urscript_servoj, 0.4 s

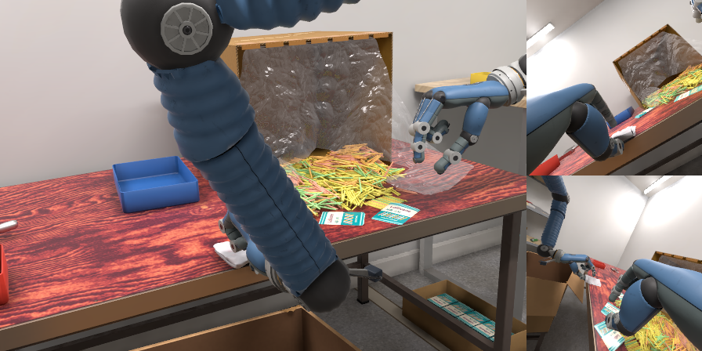R joints 71 43 74 115 16 7 -121, 498 66 145, 4 49 -87, 38 80 47, 15, tips 26 46 198, 38 103 200, 3 70 120, -19 65 106. L joints 49 73 55 108 -73 80 -32, 496 501 39, 77 0 -64, -64 0 -77, 20, tips 27 -43 198, 28 -107 200, 11 -70 119, -19 -64 106. Torso joints 341. Camera -400 870 473, 87 -39 -29, -42 -90 -6
servoj([1.2380, 0.7428, 1.2834, 2.0053, 0.2861, 0.1203, -2.1140]) # right
rq_move(231) # right
set_thumb([0.026, 0.046, 0.198]) # right
set_index([0.038, 0.103, 0.200]) # right
set_middle([0.003, 0.070, 0.120]) # right
set_ring([-0.019, 0.065, 0.106]) # right
servoj([0.8532, 1.2788, 0.9526, 1.8796, -1.2721, 1.3986, -0.5558]) # left
rq_move(222) # left
set_thumb([0.027, -0.043, 0.198]) # left
set_index([0.028, -0.107, 0.200]) # left
set_middle([0.011, -0.070, 0.119]) # left
set_ring([-0.019, -0.064, 0.106]) # left
set_torso([0.341])

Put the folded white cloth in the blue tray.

rq_move(230) # right
set_middle([0.004, 0.070, 0.120]) # right
set_ring([-0.019, 0.064, 0.106]) # right
servoj([0.8467, 1.2734, 0.9494, 1.8729, -1.2734, 1.4073, -0.5527]) # left
rq_move(242) # left
set_thumb([0.027, -0.051, 0.198]) # left
set_index([0.029, -0.097, 0.200]) # left
set_ring([-0.019, -0.065, 0.106]) # left
